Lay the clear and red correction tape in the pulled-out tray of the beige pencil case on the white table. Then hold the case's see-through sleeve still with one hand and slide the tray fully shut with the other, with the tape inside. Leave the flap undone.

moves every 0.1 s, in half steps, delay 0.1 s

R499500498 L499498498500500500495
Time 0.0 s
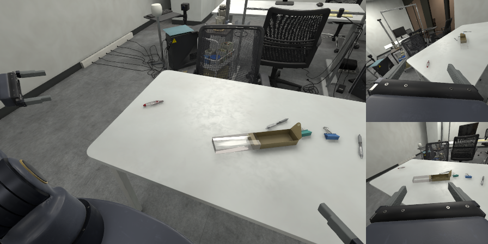C542 R580599299484526595599505516110e557513250 L372586407585519550541537416110e359522332

R495502507499496498500 L507506505498498501500
R488508520497490499500 L522516516495496503491
R479516538493482499500 L542530532491494505500
R472522553489474497500 L556542545486492508495
R466526563488468495500 L565550554482490509500
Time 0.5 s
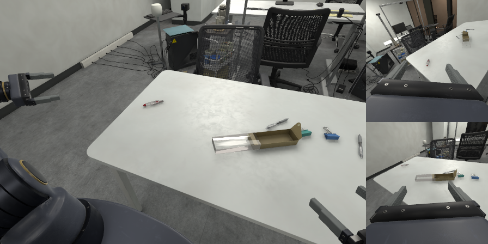C542 R577601305475530592597505525110e558513252 L378590412583523551543534416096e360522333

R462528570490466494500 L569556558481490510495
R464528569490466494500 L569556558482490509500
R463528567489466492500 L569556558482490509495
R461530568489464492500 L571556557481490510500
R463528567489466492500 L569554556481490510496
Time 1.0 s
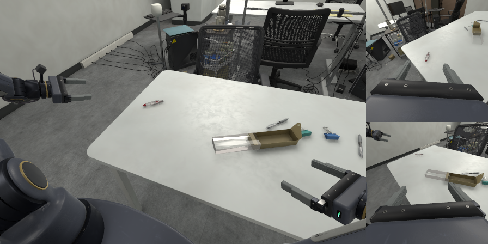C542 R567609324450541576584503554110e562516261 L398606427575539553547523415086e365525343

R465528566490466490500 L570554556481490510500
R463528567492466489496 L570554556481492510495
R465528566493466490500 L570554556481492510500
R464528569493466490500 L571556557481492510500
R466528568493466488506 L570556556481492510500
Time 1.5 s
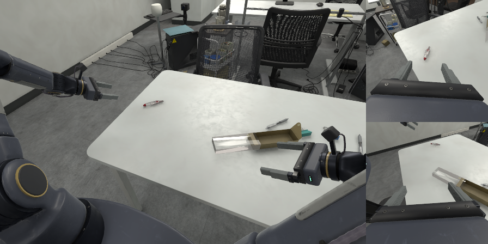C542 R558617343432551553563503578110e565523277 L417621443567555549552512415077e375532357

R468528567495466487500 L570554556480492509500
R468528567495466487500 L570556556481494508500
R466528568495466487500 L571560553484494508500
R466528568496466488500 L564566548486494508500
R468528567498466488500 L556568541491496505500
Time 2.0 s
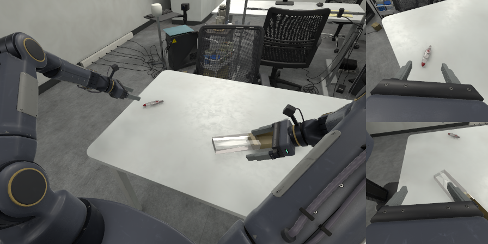C542 R549625362426562527535502593106e563532296 L436637457560568542556502417077e394544372

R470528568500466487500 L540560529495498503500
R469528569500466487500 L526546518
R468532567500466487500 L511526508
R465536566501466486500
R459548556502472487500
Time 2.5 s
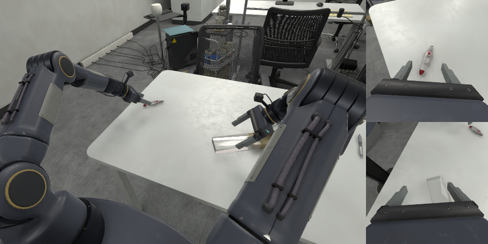C542 R541633380429570502504501600106e556547317 L444649463558571540557500418077e404558379

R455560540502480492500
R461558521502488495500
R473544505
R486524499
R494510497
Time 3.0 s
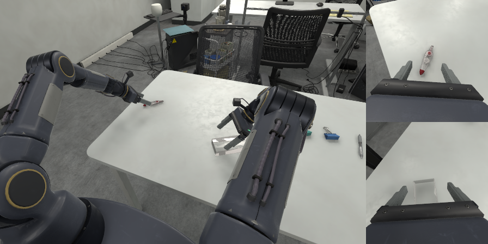C542 R532647388434574493490500600106e547562328 L444649463558571540557500418077e404558379

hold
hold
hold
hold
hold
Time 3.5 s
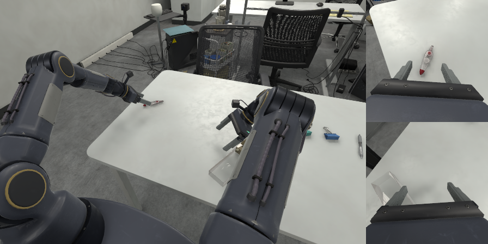C542 R532647388434575494491500600106e547563328 L444649463558571540557500418077e404558379

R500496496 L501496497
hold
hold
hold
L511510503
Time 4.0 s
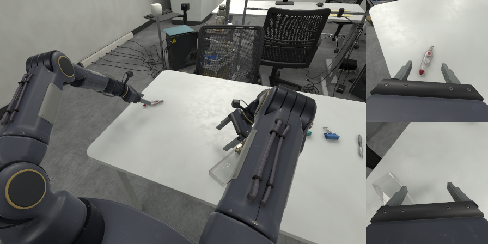C542 R532647388434575494491500600106e547562328 L444649463558571540557500418077e404558379

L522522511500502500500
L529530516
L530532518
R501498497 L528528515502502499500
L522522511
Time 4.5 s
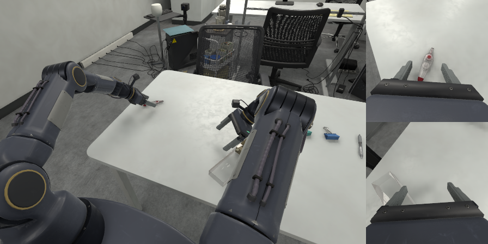C542 R532647388434575494491500600106e547562328 L450656467558571539556500417077e409567381

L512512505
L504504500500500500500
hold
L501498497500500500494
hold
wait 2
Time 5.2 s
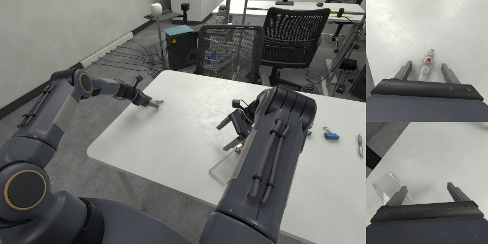C542 R532647388434575494491500600106e547562328 L453659469559571539555500417077e411572381

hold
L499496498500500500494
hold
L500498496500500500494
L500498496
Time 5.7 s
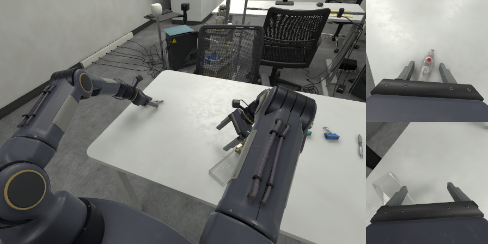C542 R532647388434575494491500600106e547562328 L452659469559571539555500417065e411572381

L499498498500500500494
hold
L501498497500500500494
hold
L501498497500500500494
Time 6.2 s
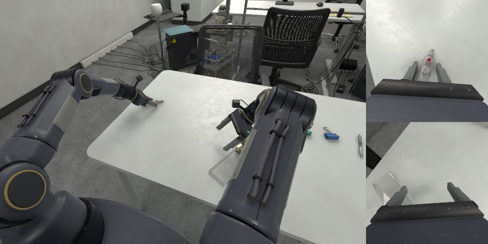C542 R532647388434575494491500600106e547562328 L452659469559571539555500417047e411572381

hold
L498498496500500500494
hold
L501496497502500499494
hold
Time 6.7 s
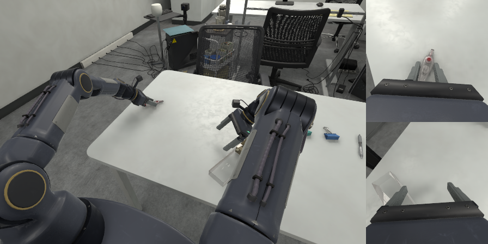C542 R532647388434575494491500600106e547562328 L452659469559571539555500417035e411572381

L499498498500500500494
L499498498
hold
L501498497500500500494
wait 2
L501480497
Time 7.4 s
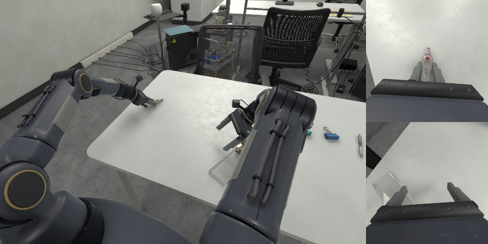C542 R532647388434575494491500600106e547562328 L452659469559570539555500417026e411572381

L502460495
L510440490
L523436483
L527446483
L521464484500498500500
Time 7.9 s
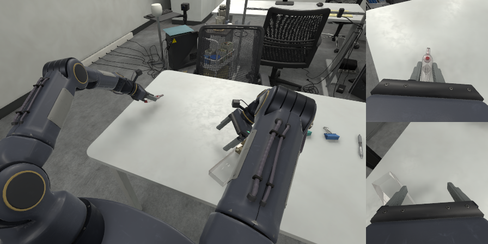C542 R532647388434575494491500600106e547562328 L455648467559570539555500417026e412562380

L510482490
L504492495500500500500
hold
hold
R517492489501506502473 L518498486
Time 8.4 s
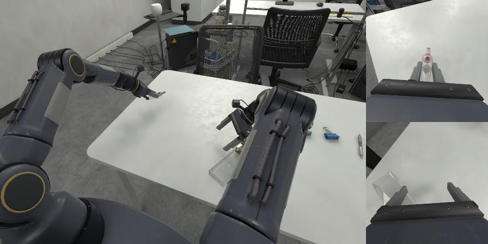C542 R532647388434575494491500600106e547562328 L458644465559571539556500417026e413557379

R536486479499512503460 L538500473
R563482464500522504460 L563498460500498500500
R580480455500528504460 L577500450500496500500
R591478449501532506500 L590498443
R590482448501532506460 L591500440500498500500
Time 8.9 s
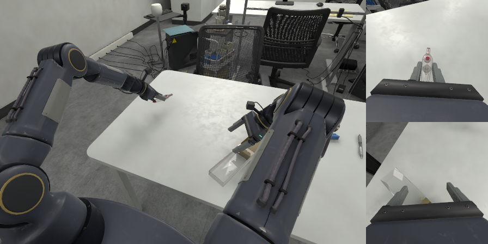C542 R544644381431573504506500600095e556556321 L470644458558571540557500418026e416552377

R593486448501532506460 L592502440500498500500
R595490449501532506460 L592500440500496500500
R596494447501534506460 L595500440
R596494447503534505460 L593500441500498500500
R597494448502532504464 L592502440500498500500
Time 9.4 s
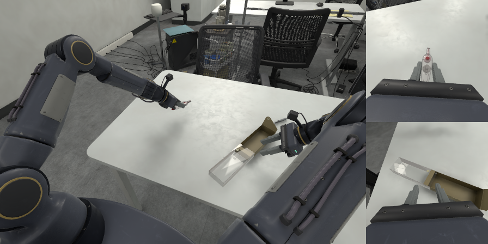C542 R569641367432568526535500594036e569552305 L494645442557571542559500419026e425547374

R595496449502532504500 L592502440
R588496453503532505500 L591500440502496499500
R585494455503530505500 L591500440
R564496466502522504500 L589500441500498500500
R544496477503516501500 L592500440500498500500
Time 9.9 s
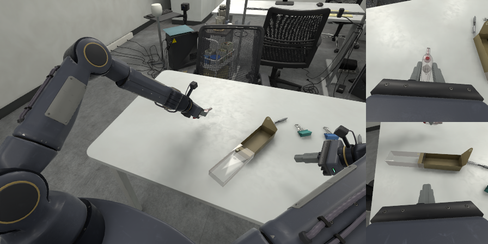C542 R594640354439565546561500579000e578554291 L519645426556570544561500421026e437549372

R518498488 L592500440500496500500
L590502443
L592500442499498498500
R497498499 L592500440502496499500
L589500441
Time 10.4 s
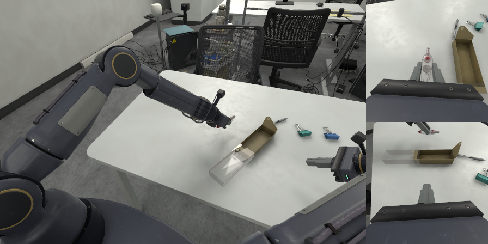C542 R600640351442564551566500575000e580555288 L544646410555571544563500422026e458552362

L591500440500498500500
L587500442499498498500
L577500450
L559498462502498499500
L538498473
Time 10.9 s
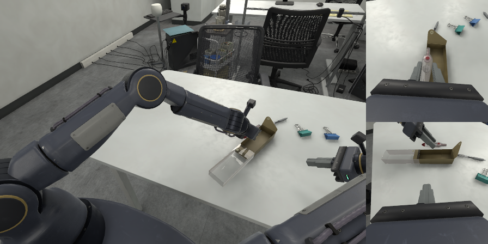C542 R600640351442564551566500575000e579555288 L568647395554571546565500424026e473561352

L518498486
L503498494
hold
hold
hold
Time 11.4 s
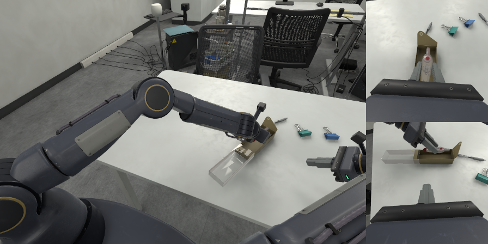C542 R600640351442564551566500575000e579555288 L573647392553570547566500425026e477564349

hold
R496496500 L496498500
R494496501 L494496501
hold
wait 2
L498512501
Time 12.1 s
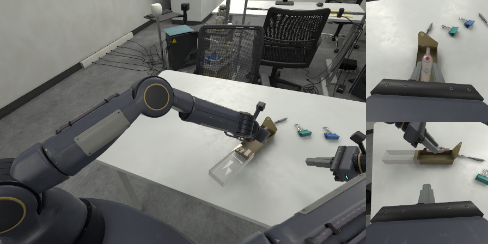C542 R600640351442564551566500575000e579555288 L573647392554570547566500425026e476564350

L499526503498500501500
L499532503
L498532501
L497528499
L497524499
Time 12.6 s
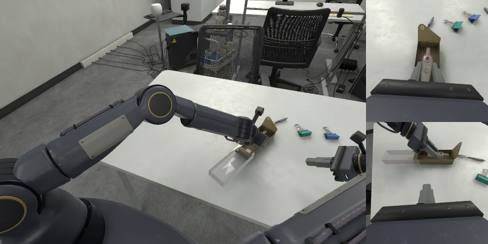C542 R600640351442564551566500575000e579555288 L573654393553571546566500425026e477570350

L497518499
L496516497500500500515
L496506497500500500505
hold
L497498499
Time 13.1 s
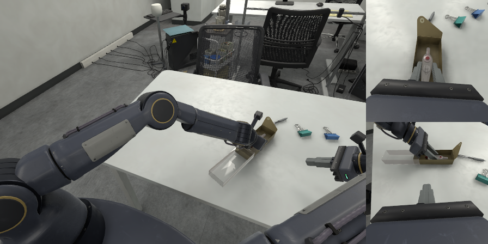C542 R600640351442564551566500575000e579555288 L573658393553571546566500424026e478574349

hold
hold
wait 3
L496480497
L496460497501500497505
L493442495
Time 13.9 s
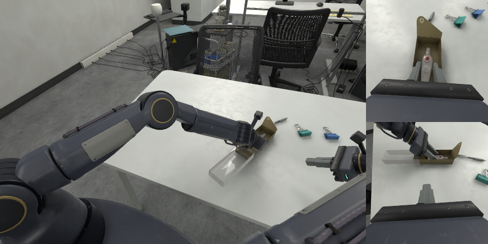C542 R600640351442564551566500575000e579555288 L573657393553571546566500424031e478573349

L484442486500500500519
L461456464
L435482442502500499532
L420496431
L418502430500500500521
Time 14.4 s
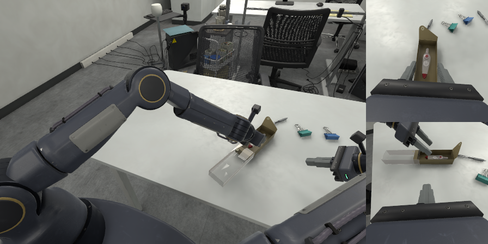C542 R600640351442564551566500575000e579555288 L566646386554570547566500424063e475554348

L418504430500500500500
L418504430501500497518
L423502432
L431502439501500497507
L449502455
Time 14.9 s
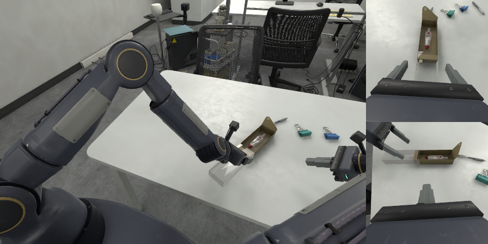C542 R599640351442564551566500575000e579555288 L545646368555569547565500424099e467543350

L463502470
L483500484
hold
L496498497
L497498499
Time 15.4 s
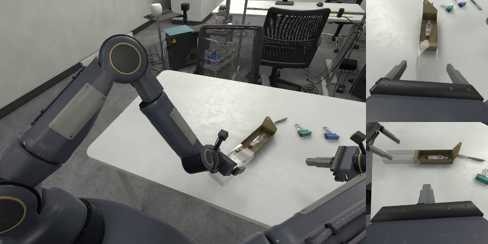C542 R600640351442564551566500575000e579555288 L537647361555568547565499424105e465541352

L497500499
L500510500
L503522501
L503534501502498499500
L504538503
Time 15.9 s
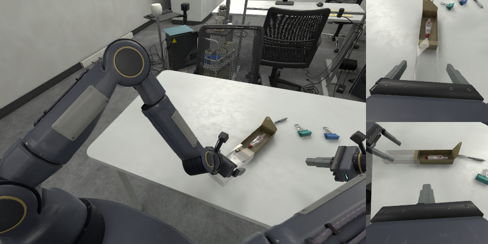C542 R600640351442564551566500575000e579555288 L537650361555569547565499424105e466544352

L503534501
L501524502
hold
hold
hold
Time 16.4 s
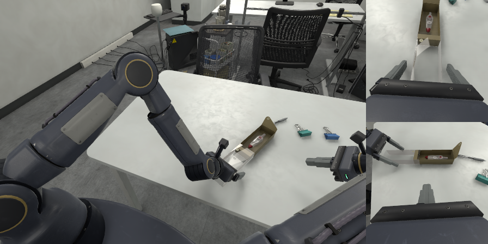C542 R600640351442564551566500575000e579555288 L538657362555568548566500425105e468551354

L497498499500500500492
hold
hold
L499498498
L499498498500500500492e507498492
hold
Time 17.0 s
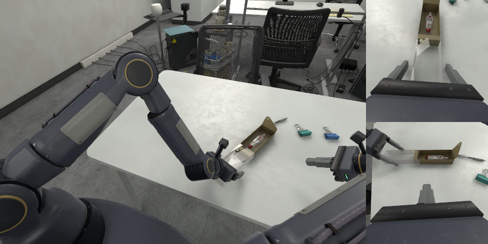C542 R600640351442564551566500575000e579555288 L538657362555568548566500425091e468551354

L497498499500500500492
hold
L497498499500500500492
hold
L497498499500500500492
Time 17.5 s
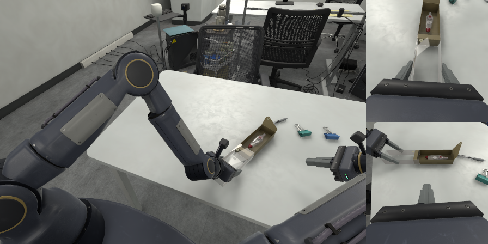C542 R600640351442564551566500575000e579555288 L538657362555568548566500425073e469550353

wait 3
L499498498500500500492
hold
hold
L497500499
hold
L496496502500502500500
L493492504500508500500
